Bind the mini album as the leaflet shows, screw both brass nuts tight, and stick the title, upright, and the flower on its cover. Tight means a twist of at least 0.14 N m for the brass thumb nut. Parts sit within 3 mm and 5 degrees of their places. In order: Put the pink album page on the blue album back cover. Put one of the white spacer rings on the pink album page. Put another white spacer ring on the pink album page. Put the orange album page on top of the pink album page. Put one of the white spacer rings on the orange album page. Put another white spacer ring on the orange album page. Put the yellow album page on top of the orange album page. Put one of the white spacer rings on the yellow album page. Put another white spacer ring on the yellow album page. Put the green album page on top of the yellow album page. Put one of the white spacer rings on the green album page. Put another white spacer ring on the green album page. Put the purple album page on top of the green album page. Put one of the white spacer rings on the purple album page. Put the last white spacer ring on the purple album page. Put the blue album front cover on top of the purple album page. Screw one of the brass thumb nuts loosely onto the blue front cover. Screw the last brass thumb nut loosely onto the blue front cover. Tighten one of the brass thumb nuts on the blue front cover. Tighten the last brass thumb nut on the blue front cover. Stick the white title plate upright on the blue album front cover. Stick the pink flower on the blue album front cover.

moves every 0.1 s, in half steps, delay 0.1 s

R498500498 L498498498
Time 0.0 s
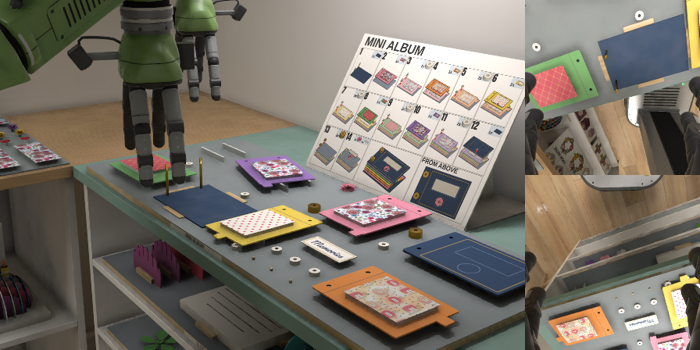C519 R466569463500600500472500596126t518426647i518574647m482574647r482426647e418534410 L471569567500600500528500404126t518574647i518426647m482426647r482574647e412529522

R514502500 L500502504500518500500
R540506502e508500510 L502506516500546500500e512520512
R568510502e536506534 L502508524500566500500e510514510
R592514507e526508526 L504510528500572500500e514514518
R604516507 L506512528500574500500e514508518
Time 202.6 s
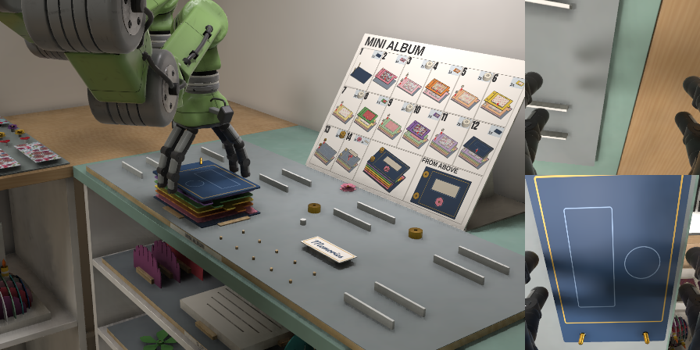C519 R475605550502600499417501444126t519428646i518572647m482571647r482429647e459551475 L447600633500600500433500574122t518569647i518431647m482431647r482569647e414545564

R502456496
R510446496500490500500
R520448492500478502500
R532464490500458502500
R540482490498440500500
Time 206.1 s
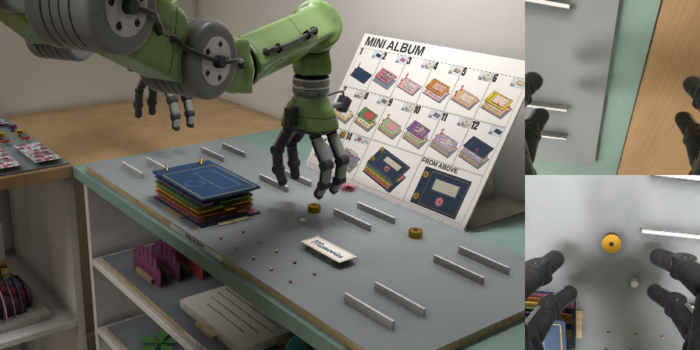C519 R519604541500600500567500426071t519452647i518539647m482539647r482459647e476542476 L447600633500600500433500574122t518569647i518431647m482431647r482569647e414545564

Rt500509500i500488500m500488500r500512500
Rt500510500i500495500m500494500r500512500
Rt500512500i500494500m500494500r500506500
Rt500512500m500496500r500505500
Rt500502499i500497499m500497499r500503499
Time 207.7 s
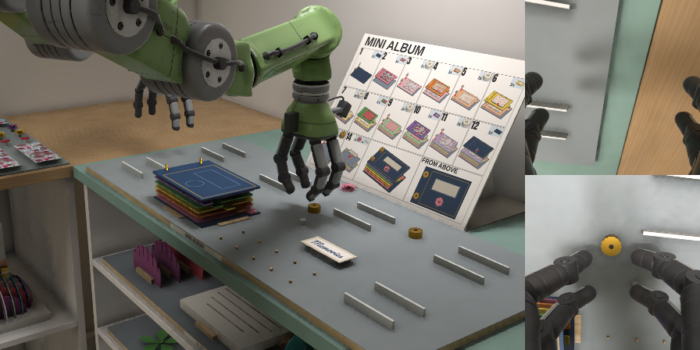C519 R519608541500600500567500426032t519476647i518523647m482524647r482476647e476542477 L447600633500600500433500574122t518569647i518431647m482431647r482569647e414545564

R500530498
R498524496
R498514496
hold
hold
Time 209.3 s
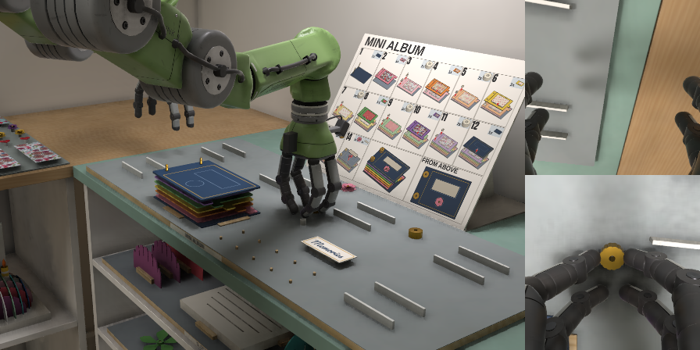C519 R519615541500600500567500426019t519482647i518517647m482513647r482489647e476544477 L447600633500600500433500574122t518569647i518431647m482431647r482569647e414545564

Rm500495500
Rm500494500
Rt500504499i500495499m500496498r500505498
Rt500509497i500489496m500490495r500511494
Rt500512495i500483494m500486492r500517491
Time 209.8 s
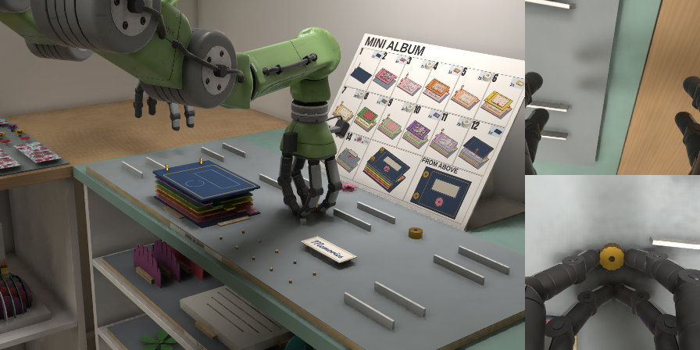C519 R519615541500600500567500426019t519483647i518517647m482507647r482494648e476544477 L447600633500600500433500574122t518569647i518431647m482431647r482569647e414545564

hold
Rm500486493
R500498498t500510496
R500494498
R500484498
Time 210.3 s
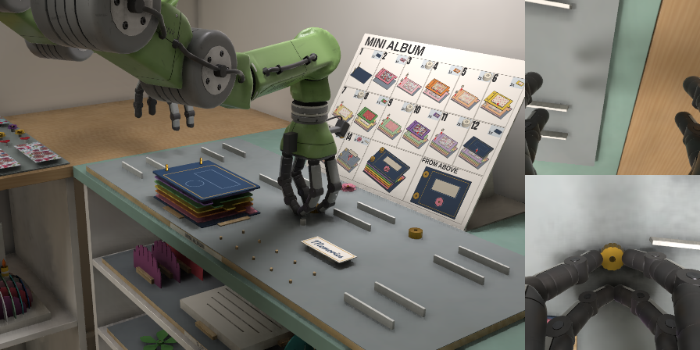C519 R519615541500600500567500426015t519485646i518516646m482506646r482496646e476544477 L447600633500600500433500574122t518569647i518431647m482431647r482569647e414545564

R500470496
R500454498
R498438498
R496424500
R482426506500490500500
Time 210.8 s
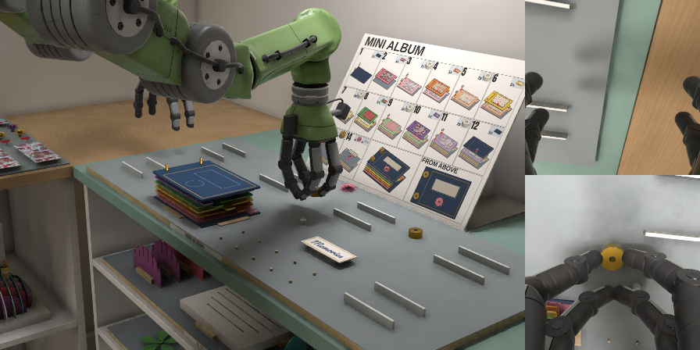C519 R519606541500600500567500426015t519485646i518516646m482506646r482496646e475542476 L447600633500600500433500574122t518569647i518431647m482431647r482569647e414545564

R456444520500468500500
R432466532498446500500
R416486541498434500500
R406496545500430502500
R404498547500428502500
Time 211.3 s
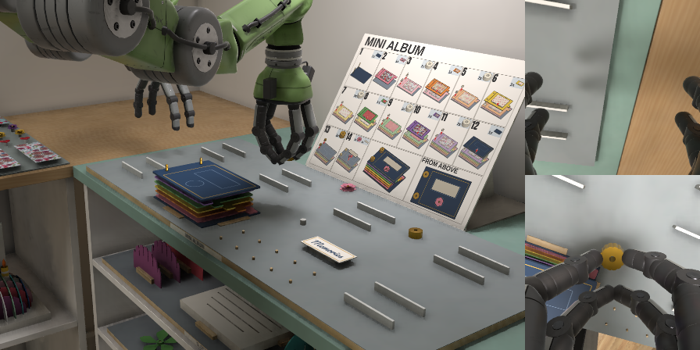C519 R506594547501600500588499453015t519485646i518516646m482506646r482496646e471538479 L447600633500600500433500574122t518569647i518431647m482431647r482569647e414545564

R404498547500428500500
R404498545500428500500
R410498541500432502500
R426498536502444502500
R448498524502462502500
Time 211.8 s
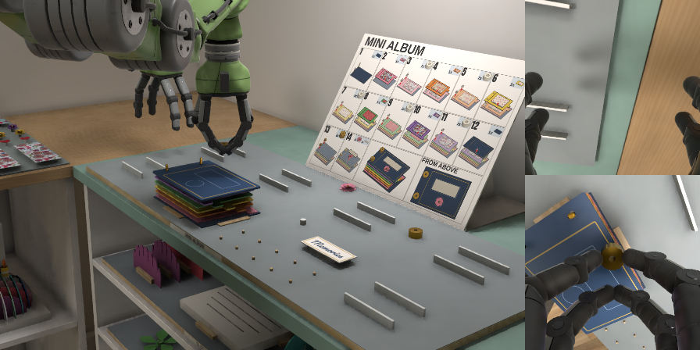C519 R481594560501600499599500516015t519485646i518516646m482506646r482496646e463535485 L447600633500600500433500574122t518569647i518431647m482431647r482569647e414545564

R474498508502482502500
hold
hold
hold
R500500498500500500500
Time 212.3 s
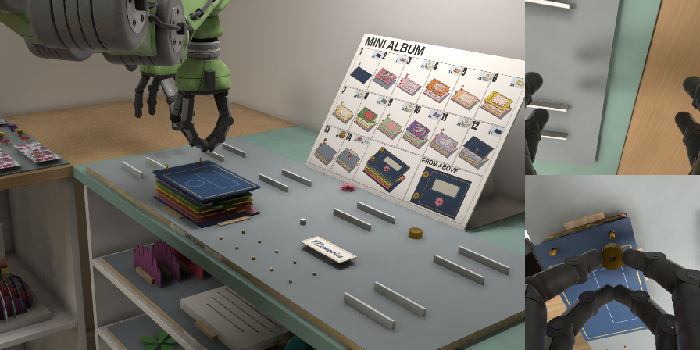C519 R474594564500600500594500533015t519485646i518516646m482506646r482496646e461534487 L447600633500600500433500574122t518569647i518431647m482431647r482569647e415545564

hold
R496506504
R494514510
R496520510
R498520504
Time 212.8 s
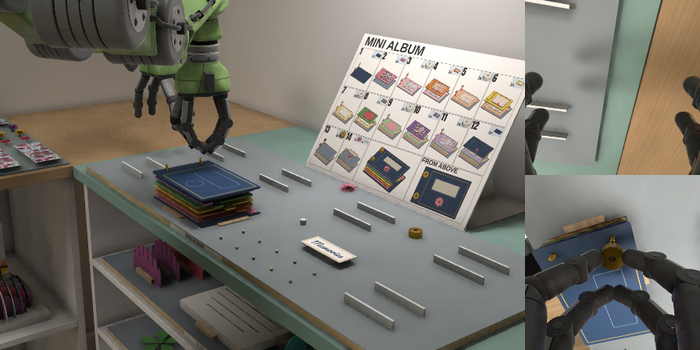C519 R474595565500600500594500533015t519485646i518516646m482506646r482496646e461534489 L447600633500600500433500574122t518569647i518431647m482431647r482569647e414545564

R498518498
R500512498
R500512496
R500512498
hold
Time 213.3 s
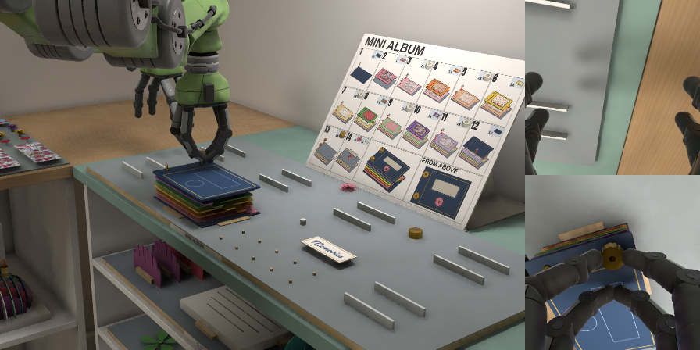C519 R474600566500600500594500533015t519485646i518516646m482506646r482496646e461535490 L447600633500600500433500574122t518569647i518431647m482431647r482569647e414545563

hold
hold
R500502496t500512496i500481492m500484492r500518491
R498504496500508500500t500516494i500475489m500478488r500523487
R492502496500546500500t500516493i500475488m500477487r500524486
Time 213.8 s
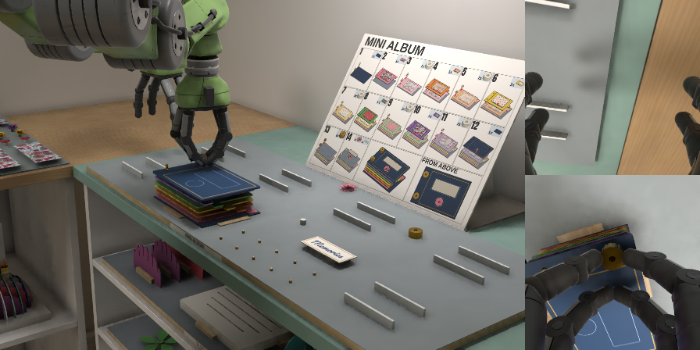C519 R474601566500600500594500533015t519485646i518516646m482506646r482496646e461536490 L447600633500600500433500574122t518569647i518431647m482431647r482569647e414545564

R486500496500588500500t500517493i500475488
R482500498500612500500
R482500502500616500500
R482500506500616500500
R484500508500616500500
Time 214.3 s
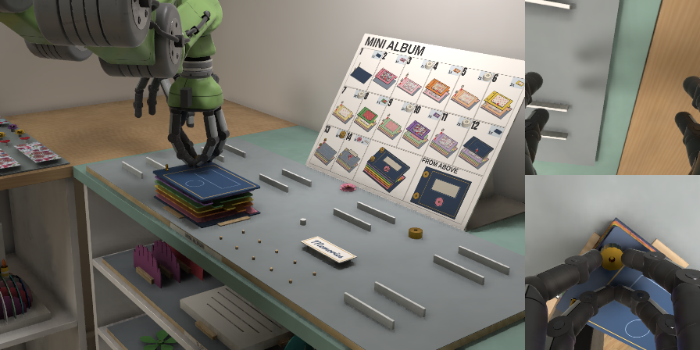C519 R470602566500600500592500460014t518485647i518515646m482506646r482496646e460538490 L447600633500600500433500574122t518569647i518431647m482431647r482569647e414545564

R488500510500616500500
R492500514500616500500
R494500514500616500500
R498500516500616500500
R502500516500616500500
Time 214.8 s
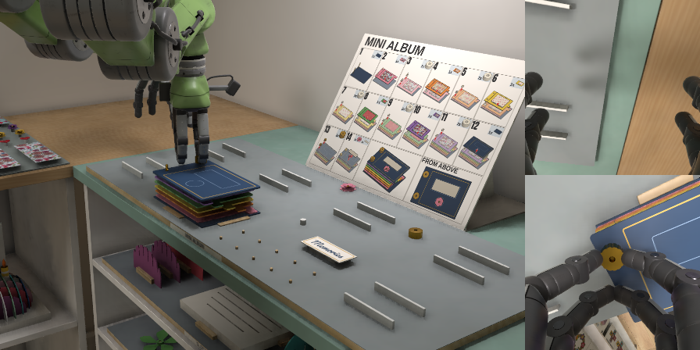C519 R467602570500600500510500401014t518485647i518515646m482506646r482496646e459540493 L447600633500600500433500574122t518569647i518431647m482431647r482569647e414545564

R506500514500616500500
R510500512502616500500
R512500510502616500500
R514500506500616500500
R516500504500616500500
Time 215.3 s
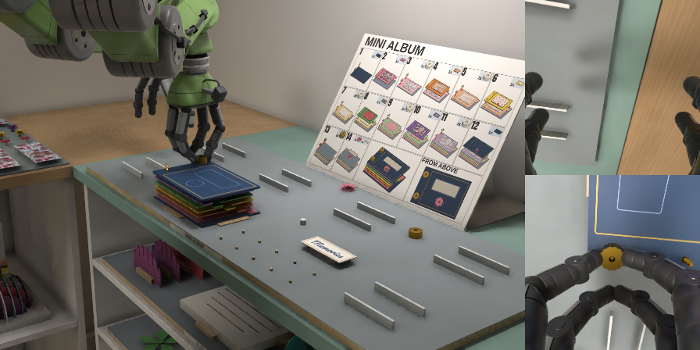C519 R469602574500600500418500443014t518485647i518515646m482506646r482496646e460540497 L447600633500600500433500574122t518569647i518431647m482431647r482569647e414545564

R518500500502616500500
R518498496502616500500
R518500492500616500500
R516500488500616500500
R514500486502616500500
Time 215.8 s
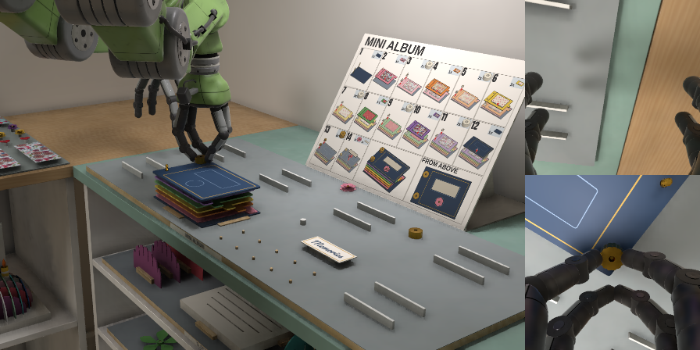C519 R474602575500600500410500543014t518485647i518515646m482506646r482496646e462541498 L447600633500600500433500574122t518569647i518431647m482431647r482569647e414545564

R510500482502616500500
R508500480500618500500
R504500480500616500500
R498500480500616500500
R496500480500608500500
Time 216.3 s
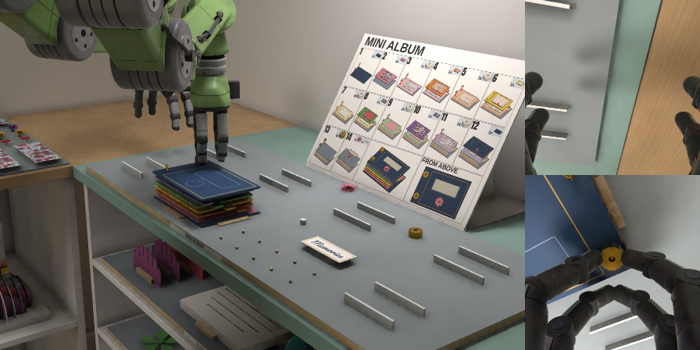C519 R477602571500600500494500600014t518485647i518515646m482506646r482496646e463544495 L447600633500600500433500574122t518569647i518431647m482431647r482569647e414545564

R496500486500568500500
R498500494500526500500
hold
hold
hold
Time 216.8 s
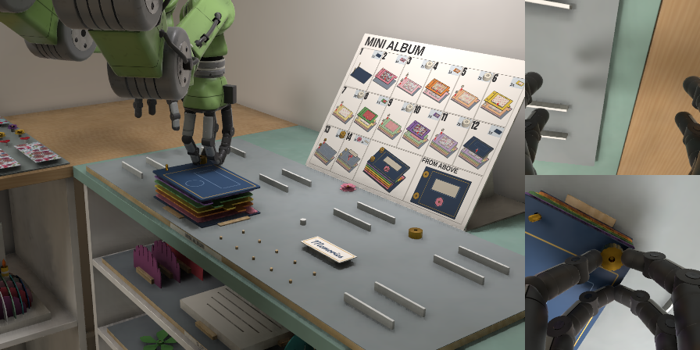C519 R476602568500600500544500590014t518485647i518515646m482506646r482496646e462546493 L447600633500600500433500574122t518569647i518431647m482431647r482569647e414545564

Rt500513495i500481492m500482491r500518490
Rt500504498i500493498m500494497r500506497
Rt500499500i500501500m500501500r500499500
Rt500499500i500501500m500501500r500499500
Rt500499500i500502500m500502500r500499500
Rt500498500i500502500m500502500r500498500
Rt500494500i500506500m500507500r500493500
Rt500491500i500509500m500514500r500484500
Rt500494500i500507500r500484500
